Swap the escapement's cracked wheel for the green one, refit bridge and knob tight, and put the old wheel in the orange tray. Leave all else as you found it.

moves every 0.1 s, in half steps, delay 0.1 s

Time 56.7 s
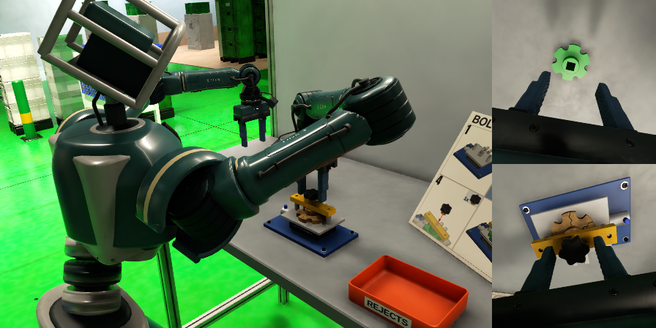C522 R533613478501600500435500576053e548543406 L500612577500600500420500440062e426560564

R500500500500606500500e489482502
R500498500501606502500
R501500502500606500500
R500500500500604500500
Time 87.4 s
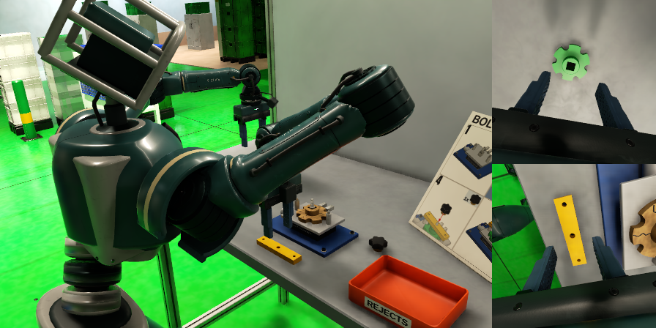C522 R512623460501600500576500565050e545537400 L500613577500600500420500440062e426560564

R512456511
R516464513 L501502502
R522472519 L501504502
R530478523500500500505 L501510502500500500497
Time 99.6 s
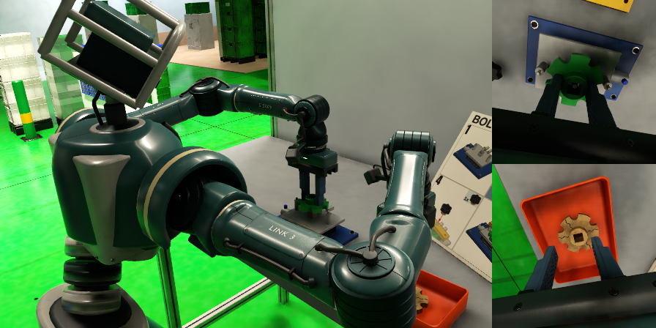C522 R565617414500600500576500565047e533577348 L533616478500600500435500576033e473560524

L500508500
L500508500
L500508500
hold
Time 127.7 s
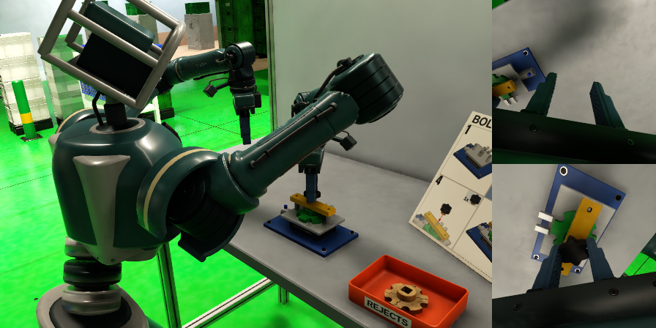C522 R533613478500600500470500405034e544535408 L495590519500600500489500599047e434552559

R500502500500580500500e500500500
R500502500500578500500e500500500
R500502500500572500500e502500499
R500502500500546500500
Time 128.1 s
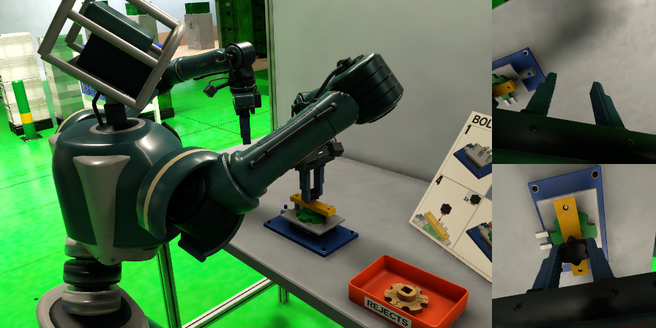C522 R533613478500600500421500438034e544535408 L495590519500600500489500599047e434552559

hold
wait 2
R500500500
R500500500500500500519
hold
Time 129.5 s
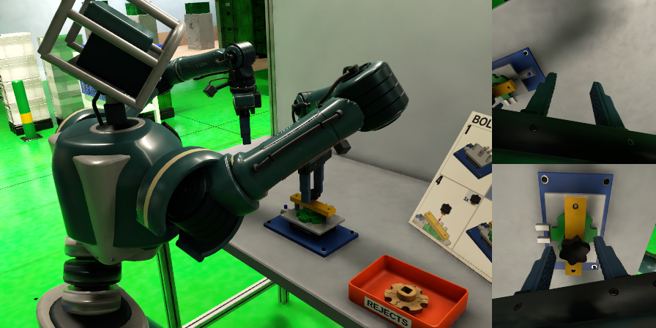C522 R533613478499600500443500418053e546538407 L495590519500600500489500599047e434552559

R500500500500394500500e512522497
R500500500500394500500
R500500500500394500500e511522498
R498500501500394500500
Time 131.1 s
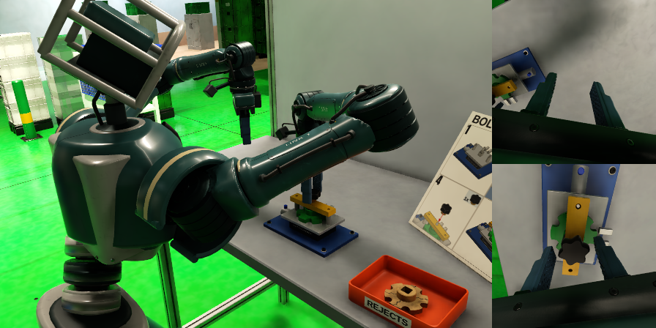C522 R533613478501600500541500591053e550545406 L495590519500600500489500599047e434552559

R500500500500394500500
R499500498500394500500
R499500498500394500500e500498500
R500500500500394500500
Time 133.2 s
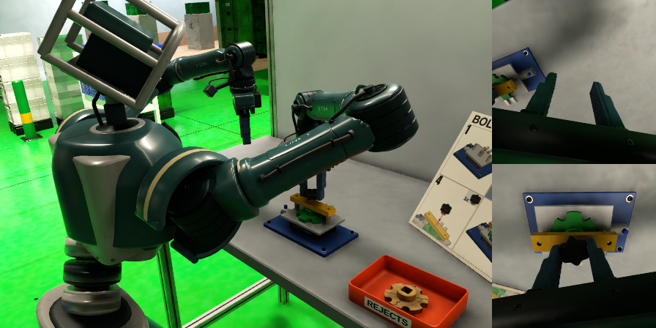C522 R533613478500600501423500564034e550546406 L495590519500600500489500599047e434552559

R500502500500588500500
R500502500500588500500e492486503
R500502500500588500500
R500502500500590500500
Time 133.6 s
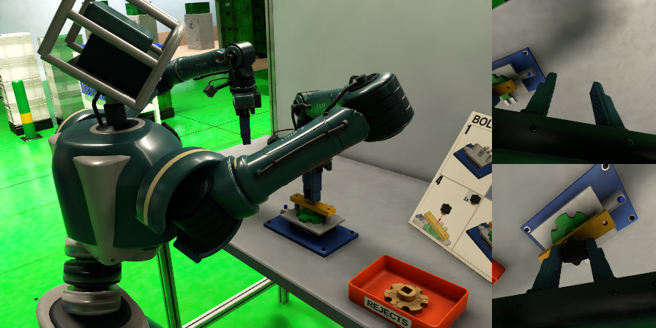C522 R533613478501600500478500598034e548542406 L495590519500600500489500599047e434552559

R500502500500590500500e492484503
R500504500500590500500
R502504499500588500500
R502504499500588500500e491486501
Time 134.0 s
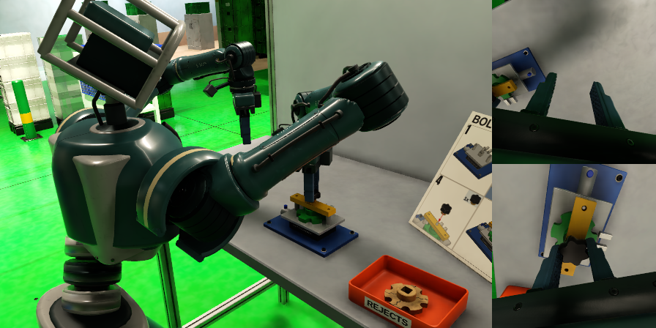C522 R533613478501600500545500589034e546538407 L495590519500600500489500599047e434552559

R502504499500590500500e502502499
R502504499500590500500
R502502499500590500500e503504498
R502502499500590500500e505508497
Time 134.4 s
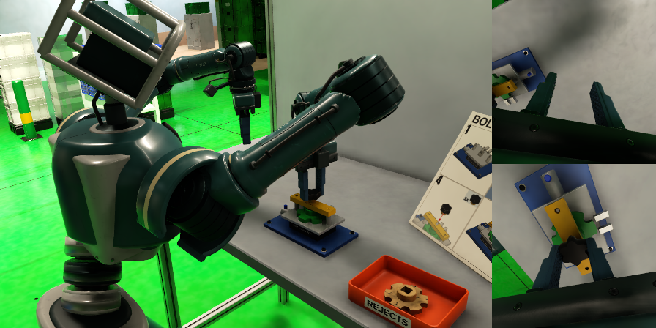C522 R533613478500600499591500542034e544535408 L495590519500600500489500599047e434552559

R501502497500588500500e501502497
R501502497500590500500e501504497
R501502497500590500500
R501502497500590500500e492488503
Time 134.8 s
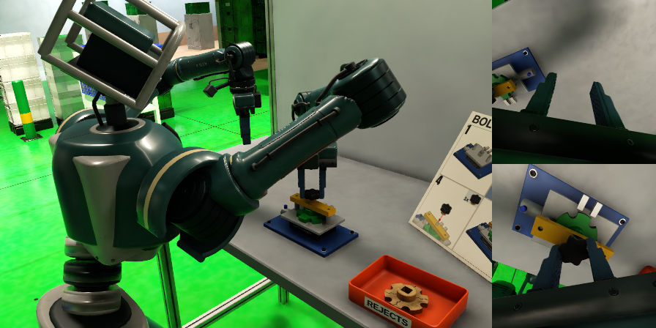C522 R533613478500600499597500475034e545537407 L495590519500600500489500599047e434552559

R502502499500588500500e497492502
R502502499500588500500e500498500
R500502500500590500500e500500500
R500502500500590500500e500502500
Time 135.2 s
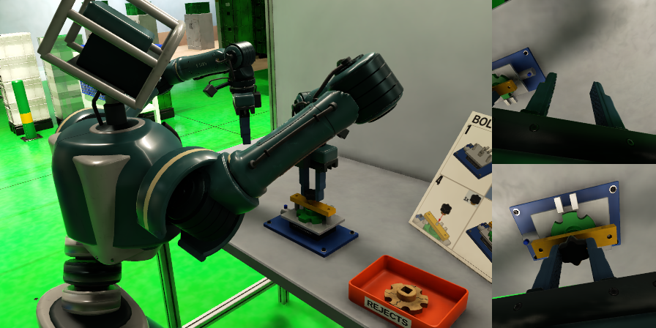C522 R533613478499600500560500420034e544535408 L495590519500600500489500599047e434552559

R500502500500590500500e500502500
R500502500500588500500e502502499
R500502500500588500500e503500501
R500502500500588500500e501500502
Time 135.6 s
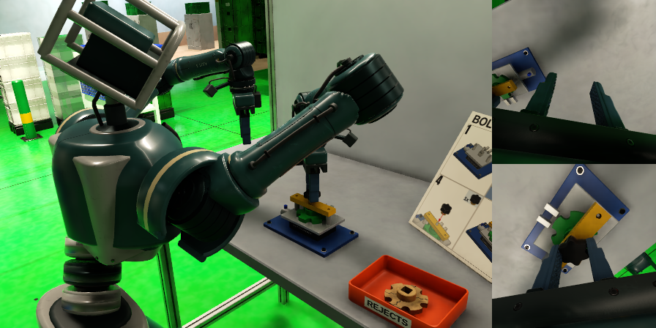C522 R533613478499600500496500400034e544535408 L495590519500600500489500599047e434552559

R500502500500590500500e500502500
R500502500500590500500e500502500
R498502501500590500500e501502502
R498502501500584500500e501500502
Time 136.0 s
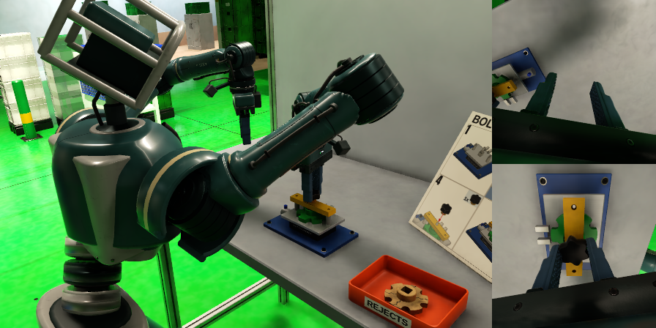C522 R533613478500600500434500425034e544535408 L495590519500600500489500599047e434552559

R498502501500552500500
hold
hold
hold
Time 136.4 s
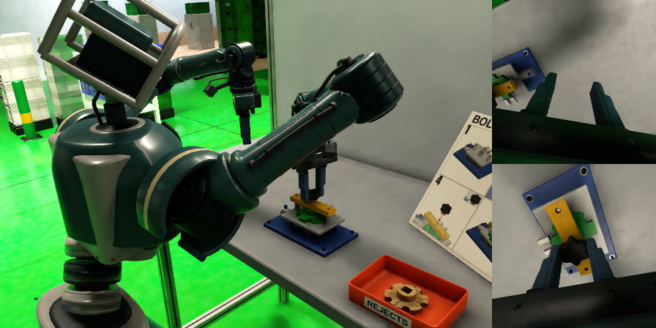C522 R533613478500600500414500449034e544535408 L495590519500600500489500599047e434552559

R498502501500500500519
hold
hold
hold
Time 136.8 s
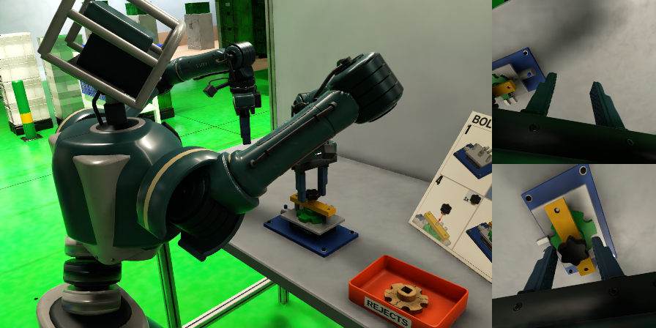C522 R533614478500600500414500450048e544535408 L495590519500600500489500599047e434552559

R501498502500474500500
R501498502500432500500e511520495
R502500499500404500500
R500500500500396500500e516526495
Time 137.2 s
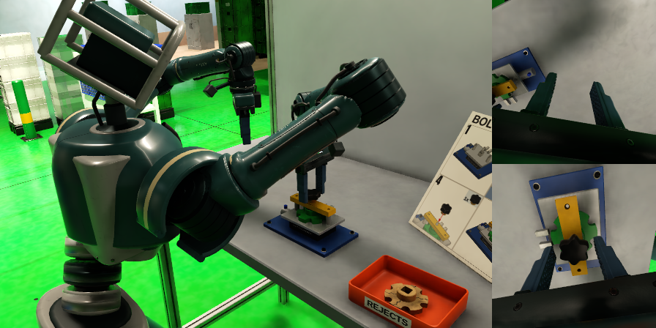C522 R533613478499600500436500424053e545536408 L495590519500600500489500599047e434552559

R500500500500394500500
R500500500500394500500e512522497
R500500500500396500500
R500500500500394500500e512522497
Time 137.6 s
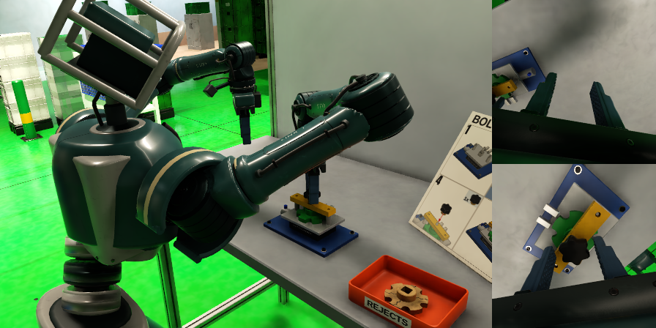C522 R533613478499600500500500400053e548542407 L495590519500600500489500599047e434552559

R500500500500394500500
R500502500500394500500
R500500500500394500500e500502500
R500500500500396500500
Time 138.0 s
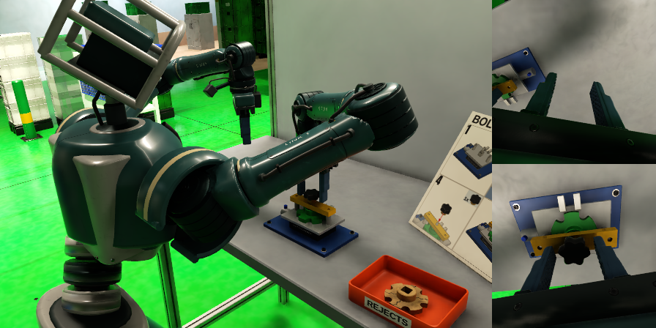C522 R533613478500600499572500431053e550545406 L495590519500600500489500599047e434552559

R500500500500396500500
R500500500500394500500e500498500
R500500500500394500500
R498500501500394500500e498496501
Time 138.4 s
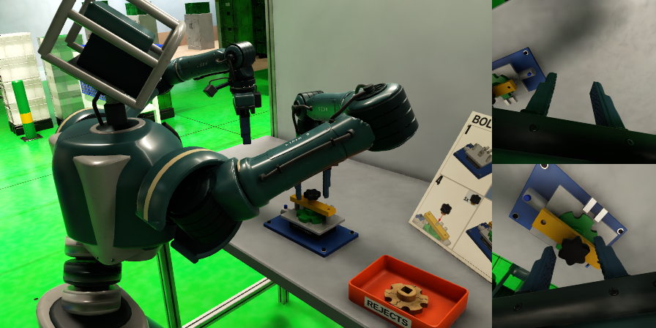C522 R533613478500600499599500514053e550545406 L495590519500600500489500599047e434552559

R500502500500394500500
R500500500500394500500
R500500500500394500500e500498500
R500500500500394500500
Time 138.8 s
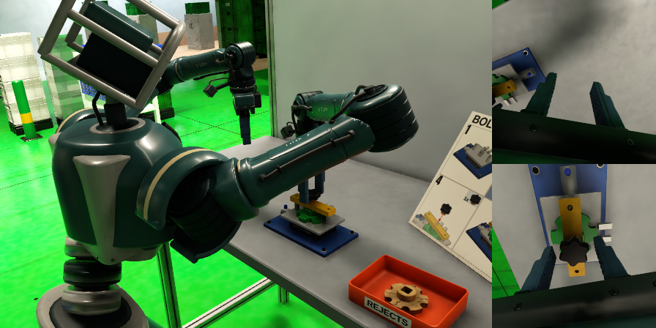C522 R533614478501600500566500575053e550546406 L495590519500600500489500599047e434552559

R500500500500394500500
R500500500498394501500e497496499
R500500500498394501500
R500498500500394500500e499498498
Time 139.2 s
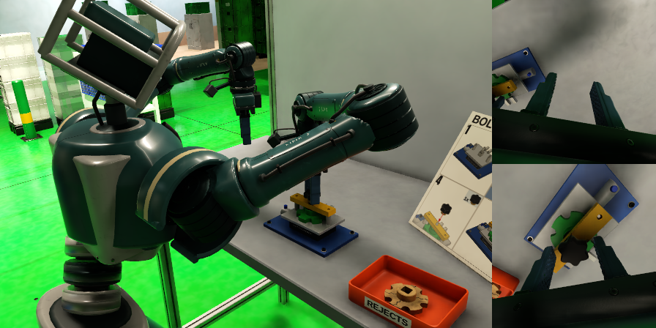C522 R533614478500600500482500598053e550545406 L495590519500600500489500599047e434552559

R502500499500394500500e499496498
R502500499500396500500
R500500500500418500500
R500500500500460500500
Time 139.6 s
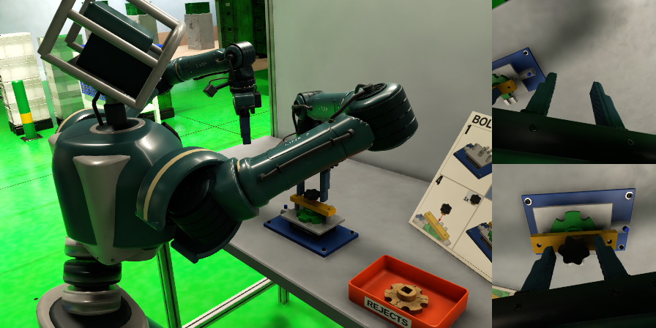C522 R533613478500600500418500557053e550545406 L495590519500600500489500599047e434552559

hold
hold
R500500500500502500460
R500500500500500500460
R500500500500500500460
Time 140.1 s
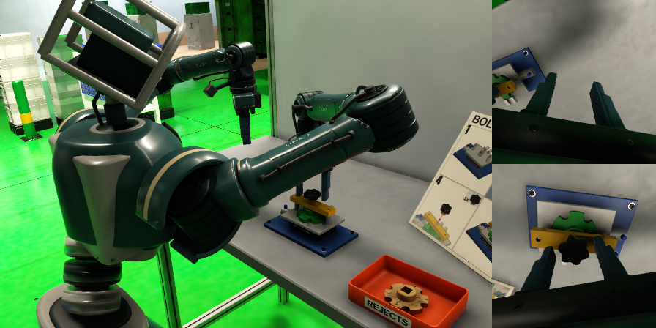C522 R533613478500600500413500549051e550546406 L495590519500600500489500599047e434552559

R500500500500500500460
R500500500500500500465
hold
R500500500500504500500
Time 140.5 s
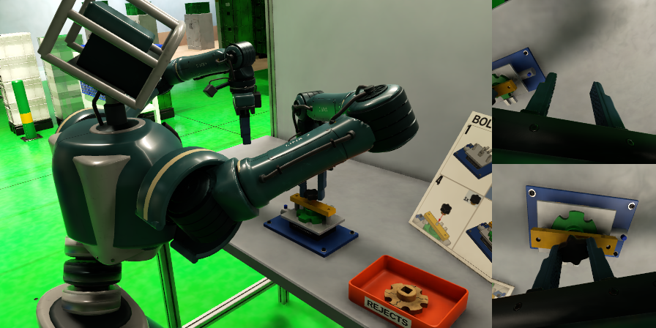C522 R533613478500600500413500549034e550546406 L495590519500600500489500599047e434552559

R500502500500516500500
R500502500500532500500
R500502500500558500500e497494502
R500502500500578500500
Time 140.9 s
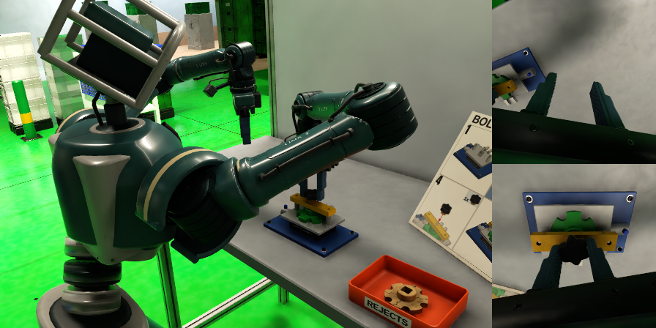C522 R533613478500600500423500564034e549545406 L495590519500600500489500599047e434552559

R500502500500586500500
R500502500500590500500e492484503
R500502500500590500500
R500502500500588500500
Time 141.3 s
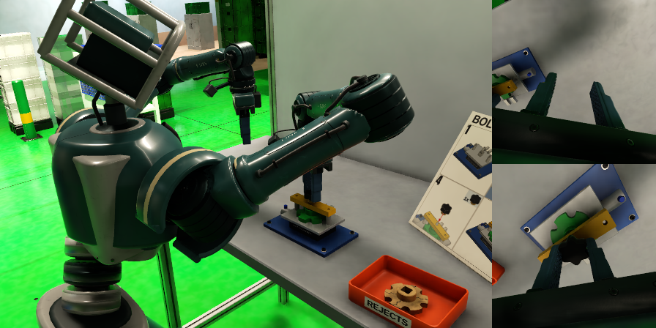C522 R533613478500600500470500596034e548542407 L495590519500600500489500599047e434552559

R500502500500590500500e489484502
R500502500500590500500
R500502500500588500500
R500502500500588500500e492486503
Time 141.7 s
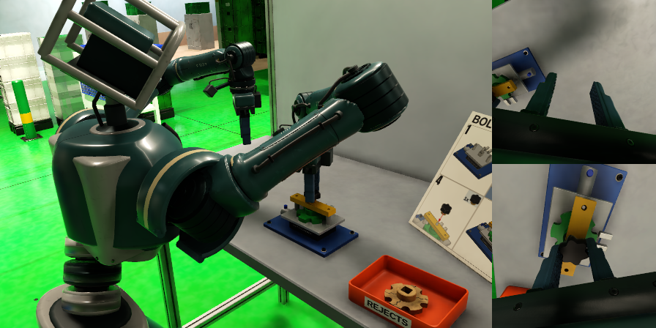C522 R533613478500600500545500589034e545538407 L495590519500600500489500599047e434552559

R500502500500590500500e503502501
R500500500500590500500
R500502500500588500500e503504501
R500502500500590500500e504508499
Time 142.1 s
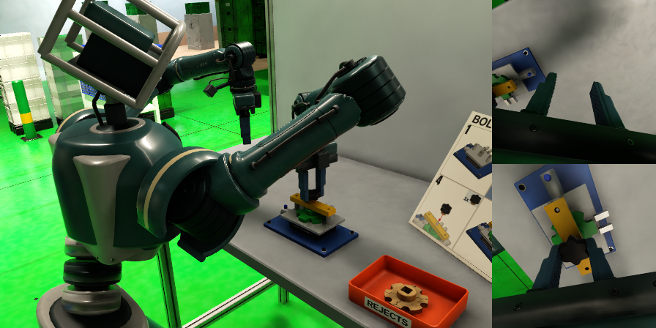C522 R533613478500600500587500549034e544536408 L495590519500600500489500599047e434552559

R500502500500590500500
R500502500500590500500e492488503
R500502500500590500500e497496502
R500502500500588500500e500500500
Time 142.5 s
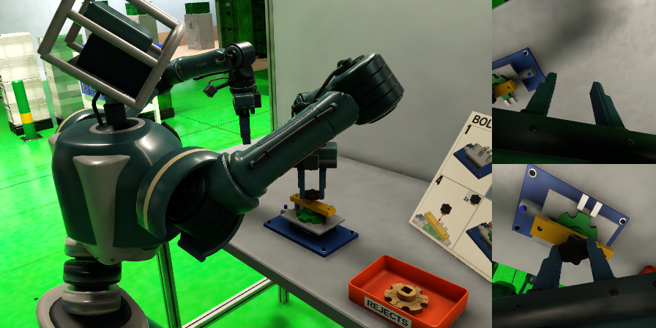C522 R533614478500600500597500475034e544535408 L495590519500600500489500599047e434552559

R500502500500588500500e500500500
R500502500500588500500e500500500
R500500500500590500500e500500500
R500500500500590500500e500502500
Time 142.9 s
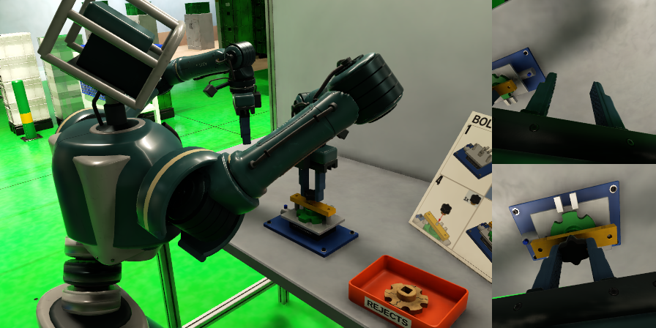C522 R533614478500600500567500425034e544535408 L495590519500600500489500599047e434552559

R500500500500588500500e500502500
R500500500500588500500e501500502
R501500502500590500500e501500502
R500500500500590500500e500500500
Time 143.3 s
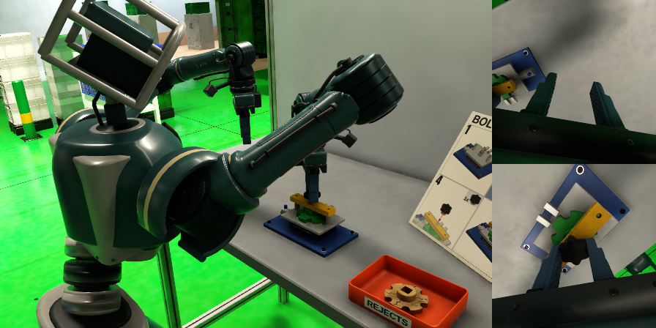C522 R533614478499600500496500400034e544535408 L495590519500600500489500599047e434552559

R500500500500590500500e500500500
R500500500500590500500e500500500
R500500500500590500500e500500500
R500500500500582500500e500500500
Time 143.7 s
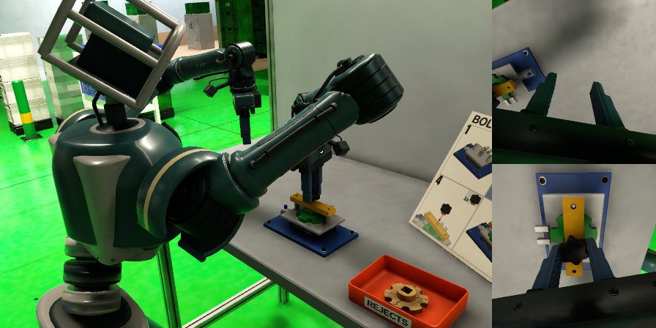C522 R533614478500600500434500425034e544535408 L495590519500600500489500599047e434552559

R500500500500550500500
R500500500500518500500
hold
hold
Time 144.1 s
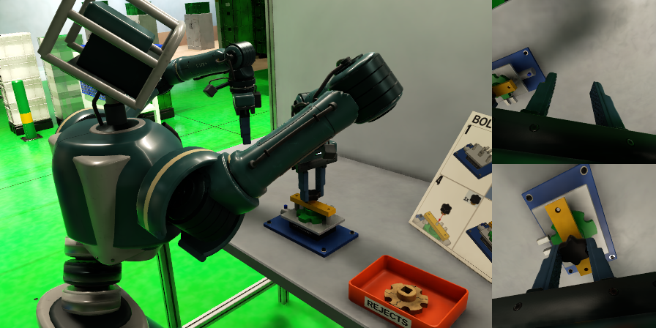C522 R533614478500600500414500449034e543535408 L495590519500600500489500599047e434552559

hold
R500500500500500500519
hold
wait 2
R500500500500492500500
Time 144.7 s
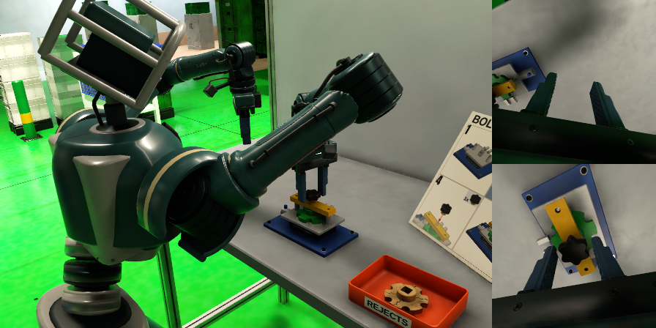C522 R533614478500600500414500449052e543535408 L495590519500600500489500599047e434552559

R500500500500456500500e509514496
R500500500500416500500
R500502500500398500500e516526495
R500502500500394500500
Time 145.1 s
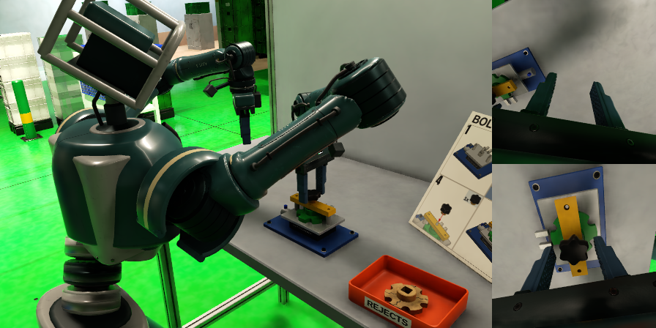C522 R533614478500600500435500424053e545537407 L495590519500600500489500599047e434552559

R500500500500394500500e514524496
R500500500500394500500
R500500500500396500500e512522497
R500500500500394500500
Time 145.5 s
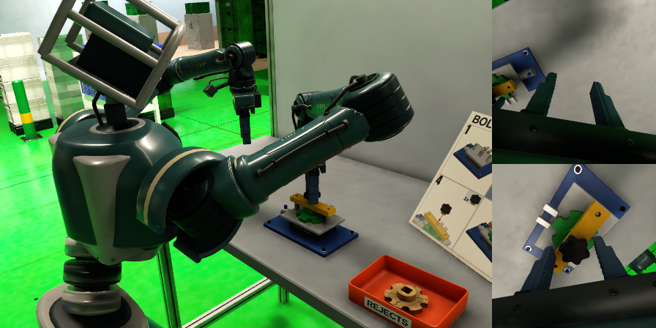C522 R533614478499600500500500400053e548542407 L495590519500600500489500599047e434552559

R500500500500394500500
R502500499500396500500
R500502500500396500500
R500502500500394500500
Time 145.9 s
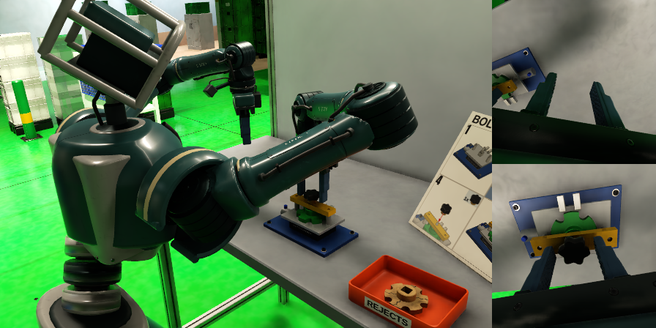C522 R533614478500600499578500438053e550545406 L495590519500600500489500599047e434552559

R500500500500394500500e497494499
R499500498500394500500
R500500500500394500500
R502500499500394500500e497496499
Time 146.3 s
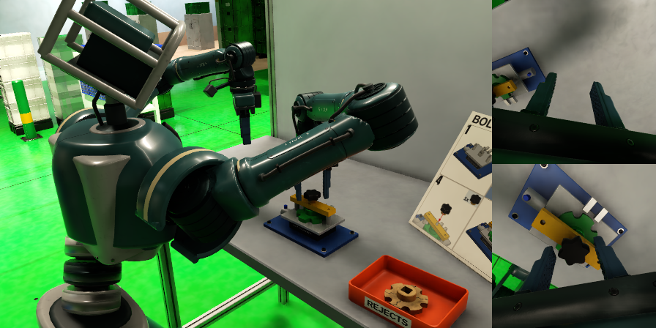C522 R533614478500600499599500514053e550545406 L495590519500600500489500599047e434552559

R502500499500396500500
R500500500500394500500
R500500500500394500500e500498500
R500500500500394500500
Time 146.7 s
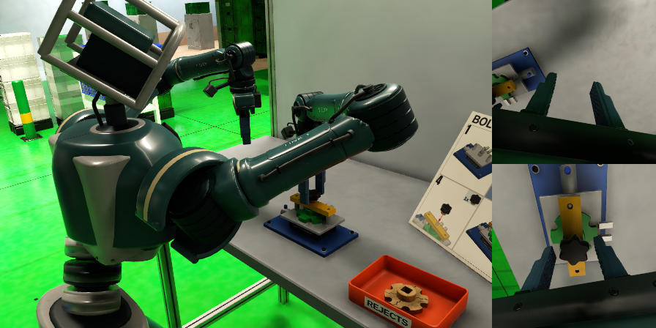C522 R533614478501600500558500581053e550546406 L495590519500600500489500599047e434552559

R498500501500394500500e498498501
R500502500498394501500
R500500500500396500500
R500500500500394500500e500498500
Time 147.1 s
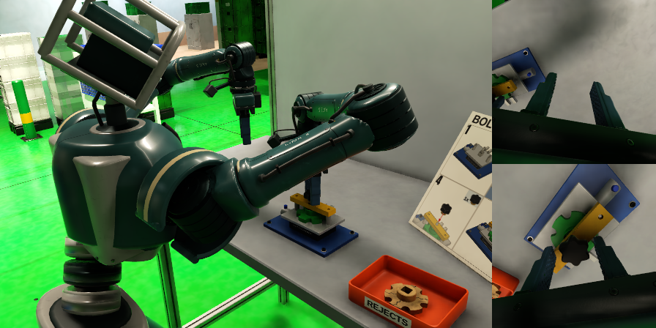C522 R533614478501600500482500598053e550546406 L495590519500600500489500599047e434552559

R500500500500394500500
R500498500500402500500
R500500500500438500500
R500500500
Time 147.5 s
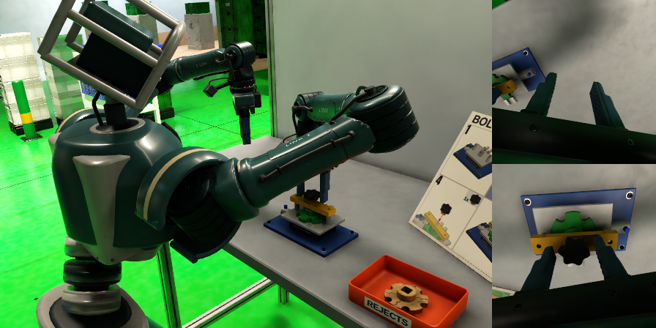C522 R533614478500600501423500564053e550546406 L495590519500600500489500599047e434552559

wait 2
R500500500500500500460
R500500500500500500460
R500500500500500500460
hold
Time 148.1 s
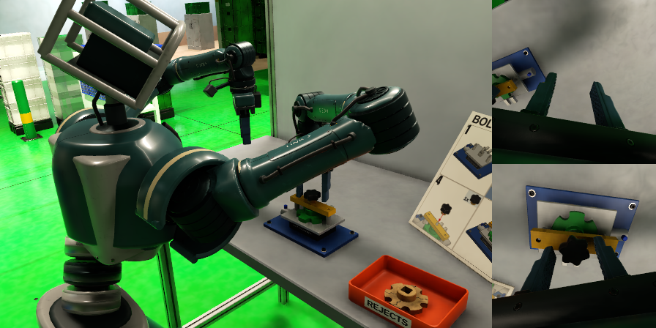C522 R533614478500600501413500549053e550547406 L495590519500600500489500599047e434552559

hold
R500500500500500500460
R500500500500500500460
hold
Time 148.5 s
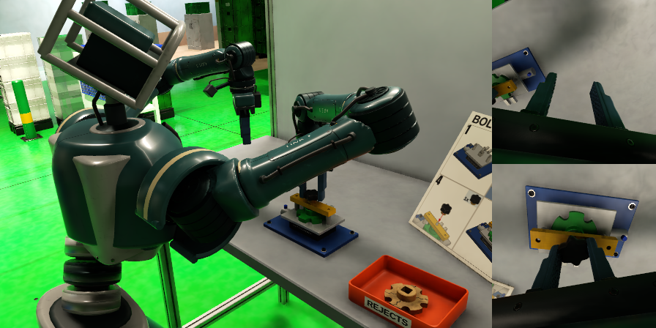C522 R533614478500600501413500549035e550547406 L495590519500600500489500599047e434552559

hold
hold
R500500500500510500500
R500502500500524500500
R500502500500544500500
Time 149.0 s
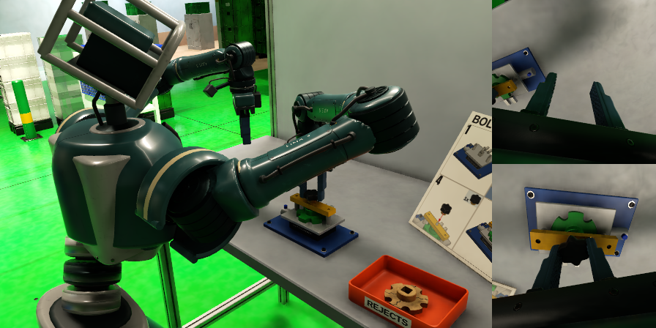C522 R533614478500600501416500554034e550546406 L495590519500600500489500599047e434552559

R500502500500570500500
R500502500500584500500
R500502500500588500500e493486504
R500502500500590500500
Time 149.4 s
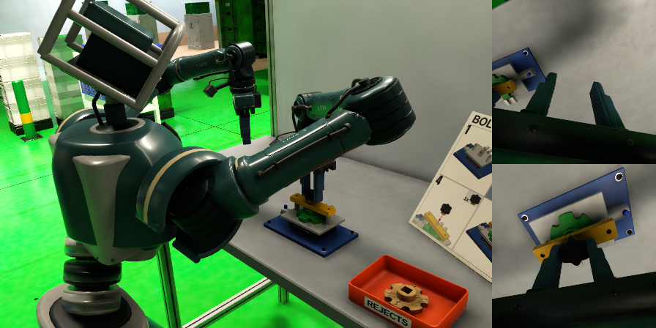C522 R533614478501600501455500589034e548543406 L495590519500600500489500599047e434552559

R500502500500590500500
R500502500500588500500
R500502500500588500500e491486504
R500502500500590500500
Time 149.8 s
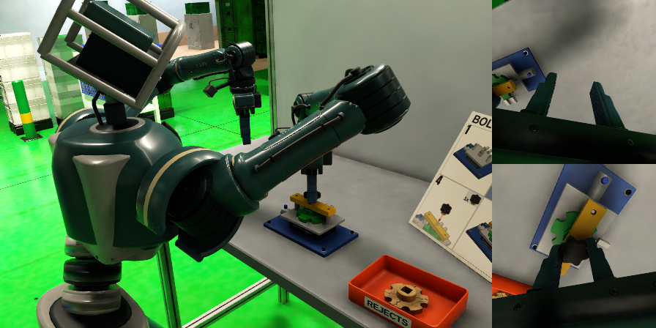C522 R533614478501600500512500599034e546539407 L495590519500600500489500599047e434552559

R500502500500590500500
R500502500500588500500e491486504
R500502500500588500500e497496502
R500500500500590500500e500498500
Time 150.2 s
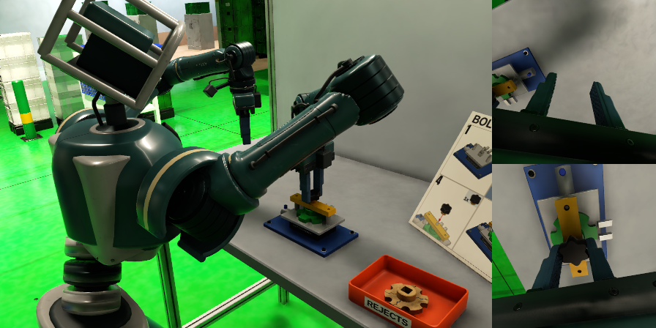C522 R533614478501600500578500563034e544535408 L495590519500600500489500599047e434552559

R500500500500590500500e500500500
R500500500500588500500e500500500
R500500500500588500500e500500500
R500500500500588500500e502500499
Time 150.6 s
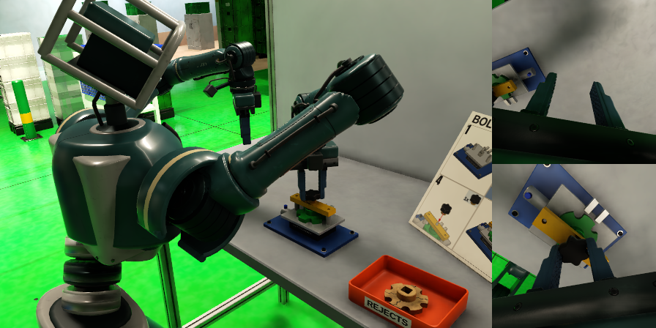C522 R533614478500600499600500500034e544535408 L495590519500600500489500599047e434552559

R500500500500590500500e502500499
R500500500500590500500e500500500
R500500500500588500500e499500498
R500500500500590500500e499500498
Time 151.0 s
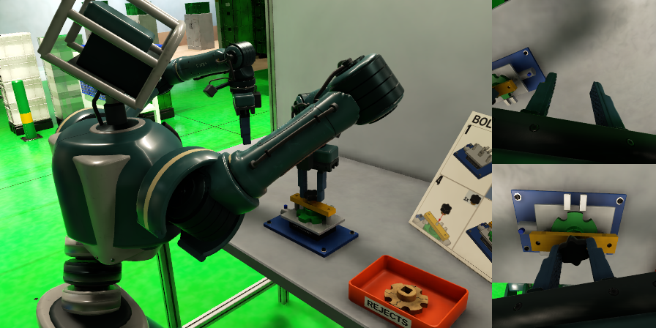C522 R533614478500600499583500444034e544535408 L495590519500600500489500599047e434552559

R500500500500590500500e502500499
R500500500500588500500e502500499
R500500500500588500500e500500500
R500500500500590500500e499500498
